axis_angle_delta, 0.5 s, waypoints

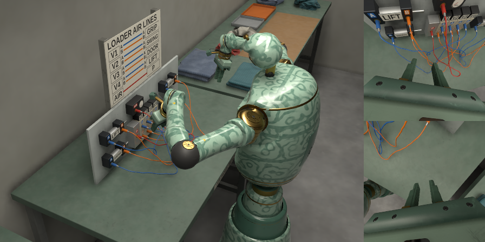R 402 -333 223, 15 14 -98, 71 -71 0, 26. L 430 255 272, 47 -20 -86, -39 -92 0, 40. Base. Camera -256 1420 1234, 36 -74 -57, -89 -45 1

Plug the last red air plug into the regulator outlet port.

right position: 0.1 -0.1 0.0; rotation: -0.97 0.08 -0.21 0.1
left position: -1.1 0.9 -0.4; rotation: 0.11 0.34 -0.93 2.4
base: 0.0 0.0 0.0
